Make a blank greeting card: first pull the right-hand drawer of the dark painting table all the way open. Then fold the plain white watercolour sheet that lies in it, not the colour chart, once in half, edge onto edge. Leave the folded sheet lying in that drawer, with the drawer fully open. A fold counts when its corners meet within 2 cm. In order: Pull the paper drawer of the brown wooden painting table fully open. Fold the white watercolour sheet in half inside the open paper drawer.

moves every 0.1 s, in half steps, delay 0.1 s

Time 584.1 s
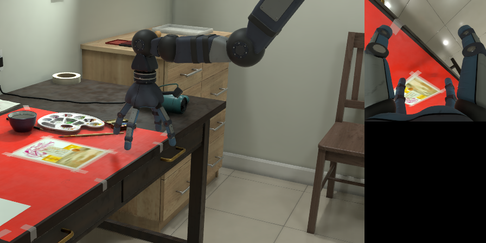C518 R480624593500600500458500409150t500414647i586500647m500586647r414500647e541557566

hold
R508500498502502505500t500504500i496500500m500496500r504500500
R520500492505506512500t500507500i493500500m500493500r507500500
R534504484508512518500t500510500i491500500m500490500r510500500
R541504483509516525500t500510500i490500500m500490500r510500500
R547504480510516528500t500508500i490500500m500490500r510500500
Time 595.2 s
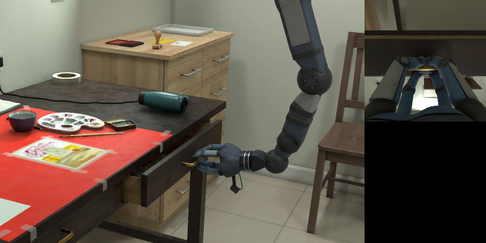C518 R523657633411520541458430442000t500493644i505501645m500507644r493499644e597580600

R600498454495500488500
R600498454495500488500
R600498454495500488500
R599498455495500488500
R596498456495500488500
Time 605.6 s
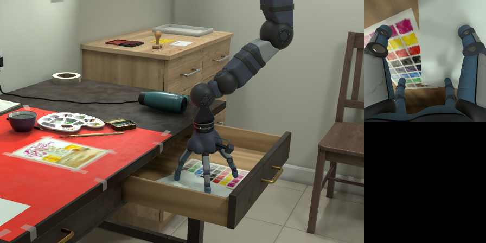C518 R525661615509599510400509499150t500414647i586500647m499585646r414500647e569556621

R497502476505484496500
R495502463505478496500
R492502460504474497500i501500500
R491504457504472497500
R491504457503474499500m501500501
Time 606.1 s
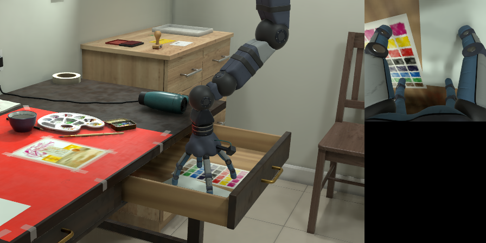C518 R523661607508599512402510482150t500414647i586501647m500587646r414500647e563556622

R493504462503476499500
R495502470503480499500i501500499
R498494483
R501486494501496498500m500499500
R500482500492498502500
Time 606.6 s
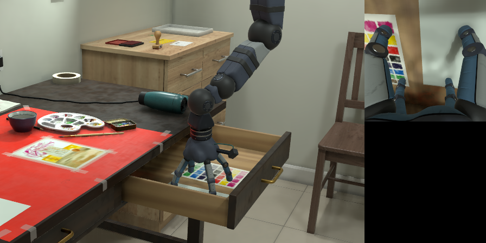C518 R521660599506599513406510466150t500414647i586500646m501587647r414500647e561557621

R497482496481500510500
R496488486473500513500i500500501m499500500
R490498476467500514500
R488506476467500514500
R492512482470500513500i499500500
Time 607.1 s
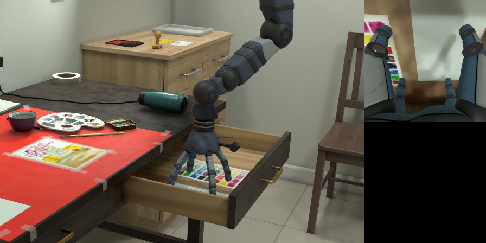C518 R519657595496600491406493466150t500414647i587500647m500586647r414500647e571555623

R495516488481500510500
R497518494
R497512496
hold
R502506501497500501500
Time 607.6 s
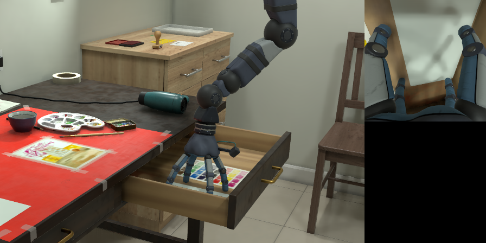C518 R518660592491598481407485467150t500412646i586500647m500586647r414499646e571555622

Rt500502501r500502500
hold
Rt500503501
R499510493495500502500r501502500
R494512486t500503501
R491512479494500503500
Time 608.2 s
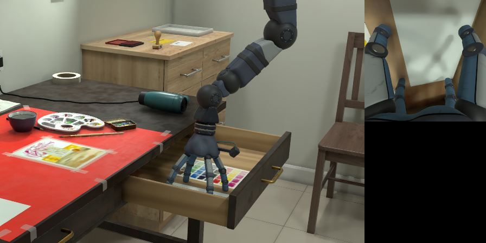C518 R518660592491598481407485467150t500412646i586500647m500586647r413499646e571555622

R491510475t500505502r504504502
R491506475488500505500t500508504r506504503
R491504479485500508500t500510504r508503504
R493500483481500510500t500511505r510503505
R492496480475500514500t500513505r512503506
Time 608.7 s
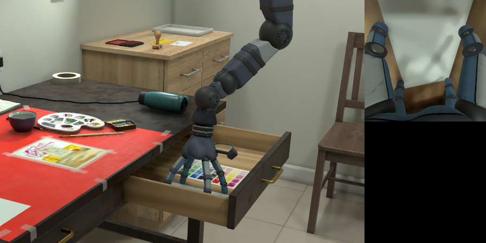C518 R516660588491597478407484467150t500408644i586500647m500586647r407500643e568556622

R492492482469500515500t500514505r514503506
R494490486466500516500t500514505r515502506
R496490486466500516500t500513504r515501505
R495490484468500517500r513499504
R495488484466500516500r510498503
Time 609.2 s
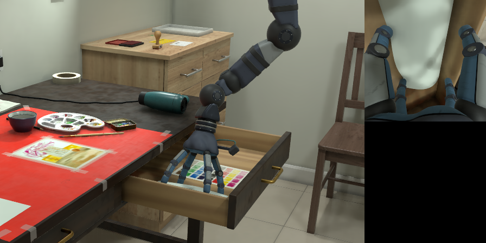C518 R515656585482589458409469472150t500417648i586500647m500586647r414503647e573555615

R493488483466500516500t500504501r506497501
R487488477469500515500t500501500r503497501
R486490475473500513500t500498500r501498500
R492494482485500508500t500497500r499499500
R498496492494500503500t500497499r498500499
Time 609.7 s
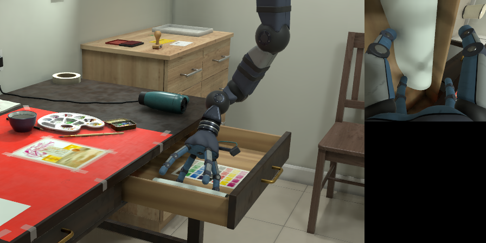C518 R512652580471571436415451484150t500421649i586500647m500586647r421500649e563556612

Rt500497499r497500499
Rr497501499
Rt500497499r497501499
Rt500498499r497502499
R497500496t500498499r497502499
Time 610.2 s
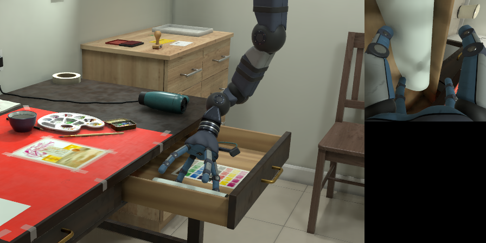C518 R512652579470569435415449485150t500415647i586500647m500586647r416499647e562556613

R492498482492500502500
R486498467487500507500r498502500
R480498462491500504500
R480498457
R481498456
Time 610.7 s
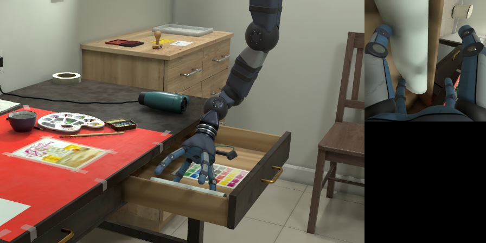C518 R509651572468565431416447488150t500413646i586500647m500586647r412501646e558557617

R483496459r502500500
R483496464
R487496473t500501500r503500500
R500496504
R517500536t500502501
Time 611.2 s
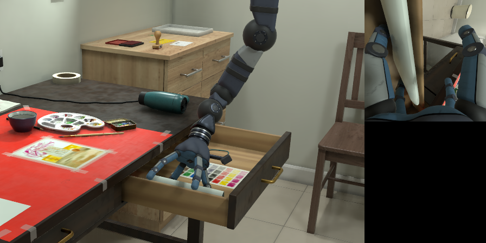C518 R505650565468565431416446488150t500413646i586500647m500586647r413500646e557557617

R525500552t500502501r502500501
R525496554
R528496554
R526492553r502500501
R523488551
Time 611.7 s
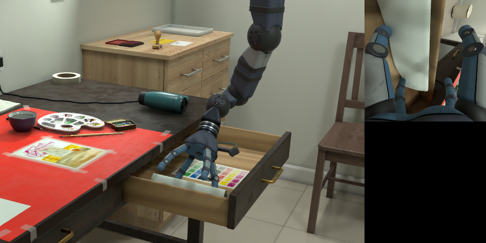C518 R512649580468564431417446489150t500414647i586500647m500586647r415500646e559557614

R519492533r501500501
Rr499500500
R502498501
Rt500499500
hold
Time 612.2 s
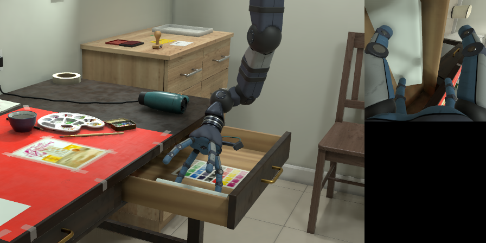C518 R514648584468564430417446488150t500414647i586500647m500586647r414500647e559557612

hold
R498492499
R497482496
R492484480
R484490462
R480492453
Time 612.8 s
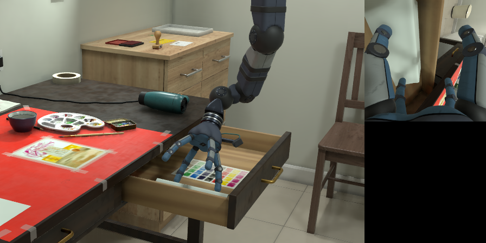C518 R513645582468565431416446488150t500414647i586500647m500586647r414500647e560556610

R477492449
R477492449
R477494449
R480494453t500501500
R481494458
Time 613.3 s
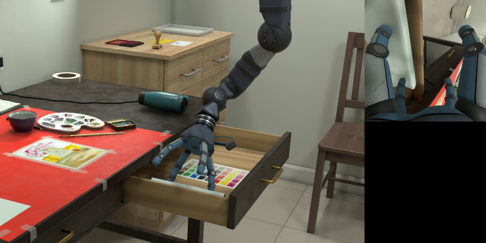C518 R507643568469565431416447488150t500414647i586500647m500586647r414500647e566556615

R486498467
R488500476
R501500503
R513500534r502501501
R512494554495500504500
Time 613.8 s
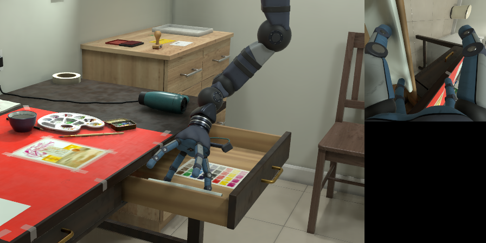C518 R505642564469566431416447487150t500413646i586500647m500586647r412499646e567556617

R499486561494500503500r502500501
R478480541494500503500
R460478508
R458484473497498501500
R465490447r499500500
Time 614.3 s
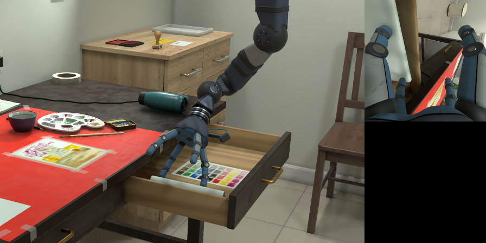C518 R502638574467562429417445490150t500414647i586500647m500586647r415500647e563556614

R476494447
R484498462t500499500
R489500474r502503501
Rr505505502
R499502497t500502501r507507503
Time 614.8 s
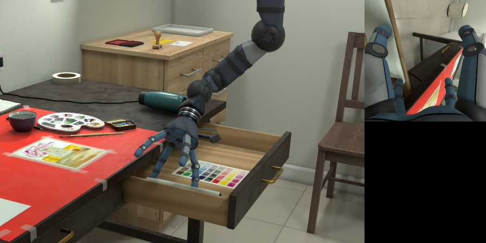C518 R497637565468564430417446489150t500412646i586500647m500586647r409495644e562557617

R509502516r509508503
R524504519r508507503
R536504513t500502501r506505502
R528502495t500501500r502500501
R501498473r498497500
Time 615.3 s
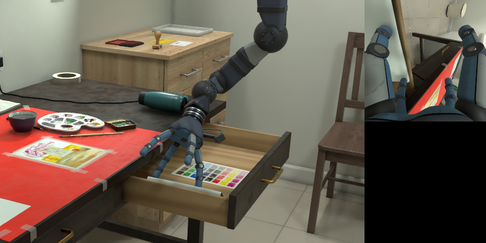C518 R501637569467562429417445490150t500414647i586500647m500586647r417503647e564556615

R484496466t500499500r497497499
R485496469r498499499
R487498473t500501500
Rr504504502
R499502497r506506503
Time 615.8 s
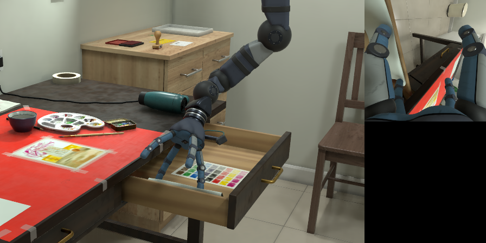C518 R500637563467564430417445489150t500413646i586500647m500586647r409495644e566556617

R509502516t500502501r508507504
R532502517t500503501r508507503
R557502503
R547502484t500501500r501500501
R508498468t500499500r498498500
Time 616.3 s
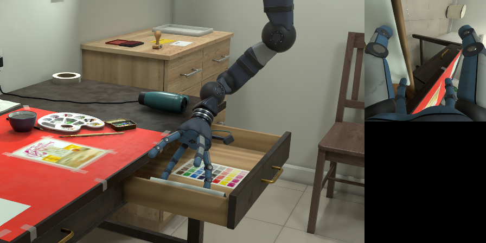C518 R507637566467562429417445490150t500415647i586500647m500586647r417503647e570556613

R484496466r497497499
R485496469
R487498473
Rr505503502
R500500500r508504504
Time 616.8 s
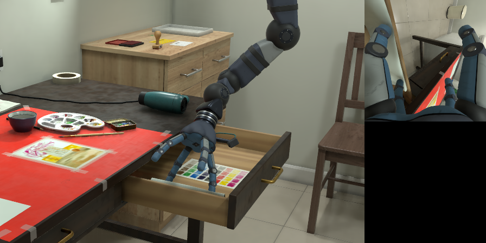C518 R508637560467563430417445489150t500413646i586500647m500586647r408497644e572555618

R510502519t500502501r509505504
R524502522t500503501r509505504
R537502515r508503503
R531502505t500501500r502500501
R512500499t500499500r498498499
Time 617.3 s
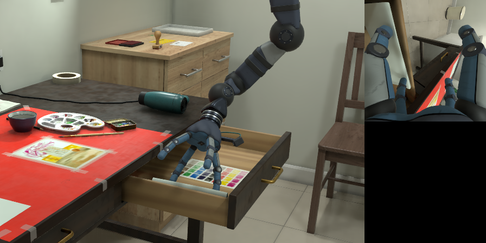C518 R513637564467562429418444490150t500415647i586500647m500586647r417502648e575555612

Rr497498499
Rr497499499
hold
R494500490
R487498473
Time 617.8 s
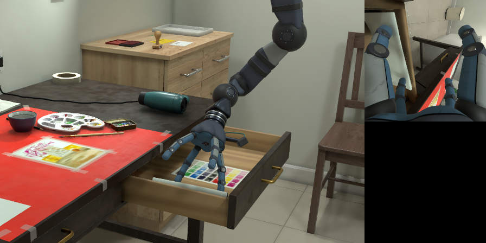C518 R514637563467562428417445490150t500414647i586500647m500586647r414500647e575554612

R484496466
R485496469
R488496476
Rt500501500r505503502
R500500500
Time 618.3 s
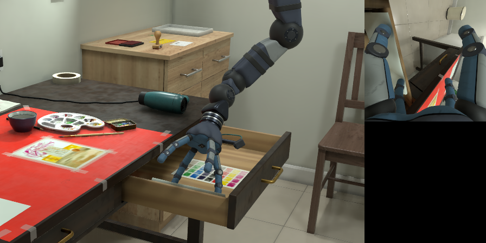C518 R511637558467563430417445489150t500412646i586500647m500586647r411497645e575555620

R508502520t500503501r506504502
R509502521t500503501r506504502
R504500509
Rt500499500r500499500
Rt500499500r498499500
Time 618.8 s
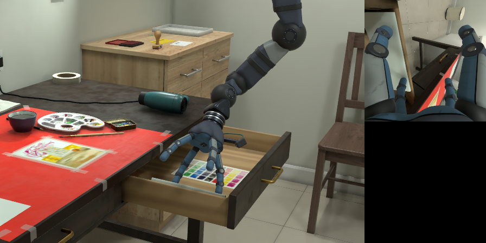C518 R513637561467562428417444490150t500415647i586500647m500586647r416501647e576555615

hold
hold
R500504513509500496500
R497512535524500490500
R498516546530500487500
R496516550533500486500
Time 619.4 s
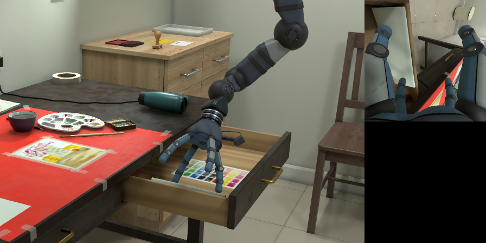C518 R513639566471571436415450484150t500414647i586500647m500586647r414501647e577554615

R496516550534500484500
R494516549534500484500
R496516541533500486500
R502516526530500487500
R506516514529502488500
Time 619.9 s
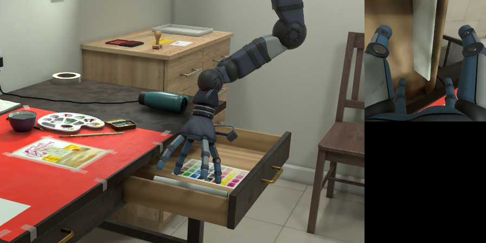C518 R512644579482590461409470471150t500414647i586500647m500586647r414501647e577554619

R504514509526500489500
R503514506522500489500
R503514506518500492500
R506508510514500496500
R508500515509500496500
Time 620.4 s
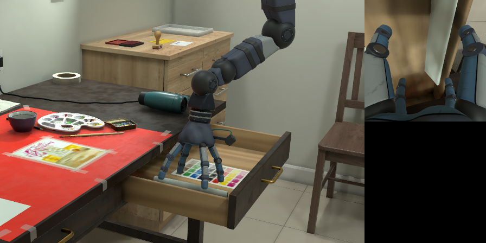C518 R514648582491598480407485467150t500414647i586500647m500586647r414501647e570555624

R511496522509500496500
R513498527509500496500
R515500531509500496500
R515500535512500495500
R511500526509500496500
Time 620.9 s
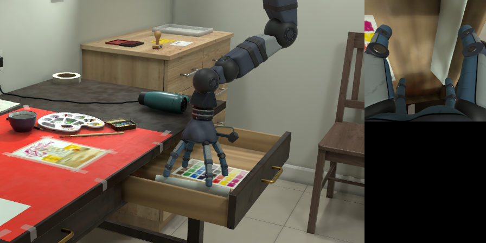C518 R517648591495599490406492466150t500414647i586500647m500587647r414501647e573555625

R505500512m500499500
hold
hold
R501502498
R498508495
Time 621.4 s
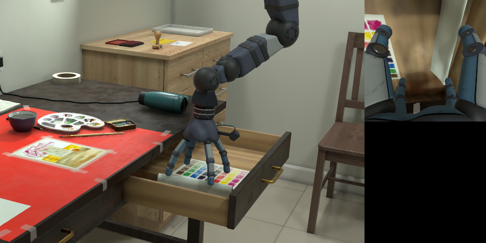C518 R518648592496600492406493466150t500414647i586500647m500587646r414501647e573555626

R497512494
R499504502
R507496513m500498501
R511494522
R512492524m500499500
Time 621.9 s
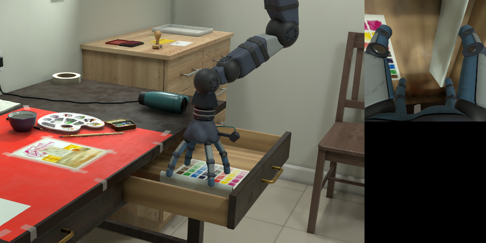C518 R519648593496600492406494465150t500414647i586500647m500586647r414501647e573555625

R511492526m500501500
R513494527
R513498527m500501500
R513504530
R512508529
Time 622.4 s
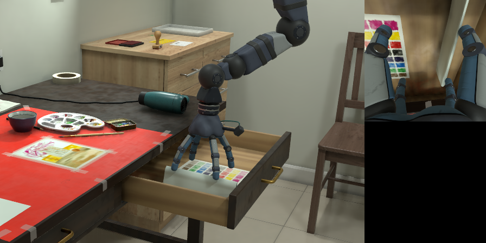C518 R523647602496600491406494465150t500414647i586500647m500587647r414501647e581553623

R513510527
R512510524
R509510521
R504506514
hold
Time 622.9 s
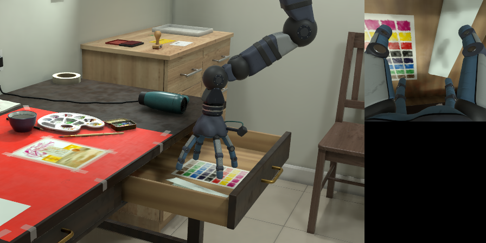C518 R525650608496600492406494465150t500414647i586500647m500587647r414501647e584552619

hold
hold
R490502490490502506500
R480502478478506511500
R476500473473506513500
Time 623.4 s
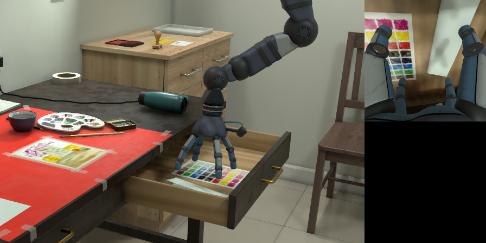C518 R523650605492598484406487468150t500414647i586500647m500587647r414501647e584552614

R475500475474506515500
R475500475474506515500
R475502475473506513500
R473502474473506513500
R475502475474506515500
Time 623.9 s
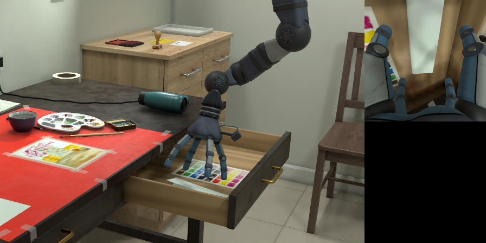C518 R516650598479591463407470478150t500414647i586500647m500587647r414501647e577553604

R477502474474506515500
R476504478475506514500
R484514487485502508500
R496524495495500502500
R503524499r500499499
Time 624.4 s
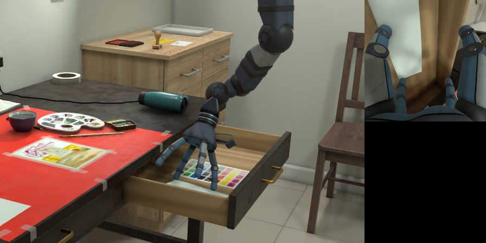C518 R510652592468579447411456489150t500414647i586500647m500587647r415502647e566556606

R504520502
R504516502r498497499
R502510501t500497499r498495499
R500492500t500496498r497495499
R500476500t500495498r497494499
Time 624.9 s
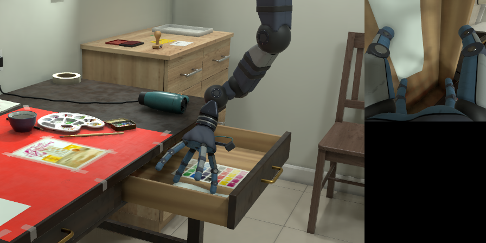C518 R511654592469580448410458489150t500416648i586500647m500586647r415503647e565556608

R501478498r498495500
Rr500497500
Rt500501500r501501501
hold
R504500497t500501501
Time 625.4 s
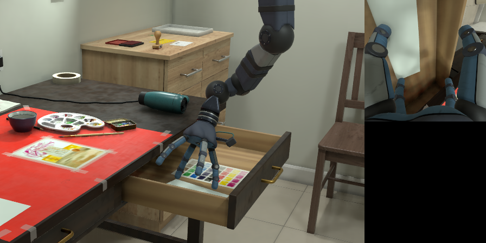C518 R511650592468579447411457489150t500413646i586500647m500587647r413499646e566555606

R522500489r501501500
R545500479
R545502474
R523514483
R506526497
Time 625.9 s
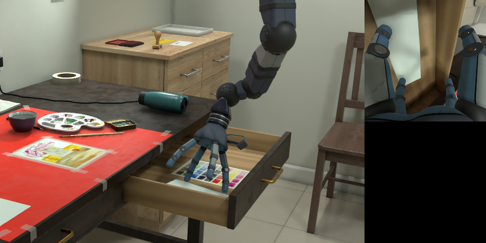C518 R518651588467578447411456490150t500414647i586500647m500586647r414500647e565554596

R503524504
R503518504
R501516503r498496500
R499508502t500497498r498494499
R496488503t500495497r497494499
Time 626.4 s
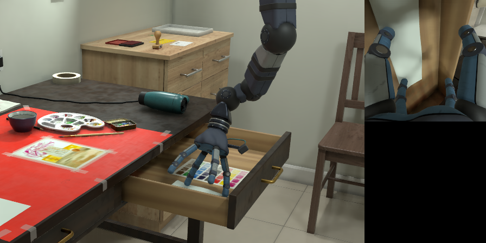C518 R519654588470580448410459489150t500418648i586500647m500586647r415505647e566554598

R502476501t500494497r497492499
R514482491t500496498r498493499
R523496487502500501500t500499500r500498500
R525500484t500501501r501502501
R526496480498498499500
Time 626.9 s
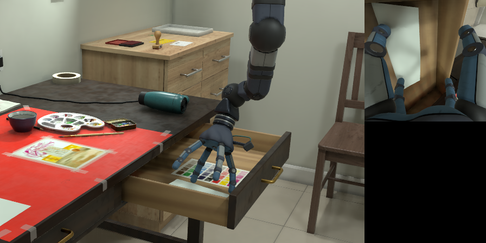C518 R523651586468580449411457489150t500413646i586500647m500586647r413498646e551549583

R521498482497500501500
R516514491r501501500
R507524495
R509522500
R505516503
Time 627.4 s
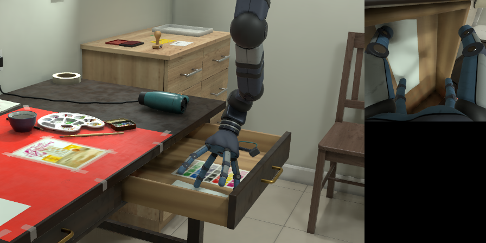C518 R526653583468579448411456489150t500417648i586500647m500586647r414504646e545548582

R504516502r500496500
R502506501t500494498r500494500
R497486501t500491497r501492500
R497474501t500490497r502491501
R497482501
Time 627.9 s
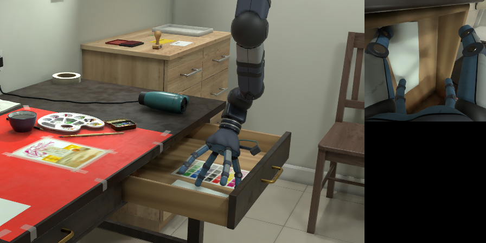C518 R526651583468579448411457488150t500414646i586500647m500586647r413500646e545548581

Rt500501500r501500500
R502500501t500503501r500503500
Rt500503501
hold
R501492503r500501500
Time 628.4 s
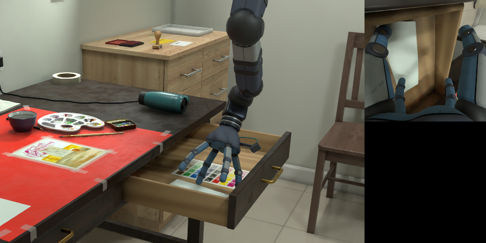C518 R526650583468579448411456489150t500414646i586500647m500586647r414499646e542547580

R500472504
R498448508
R498426512
R500410518
R504402518
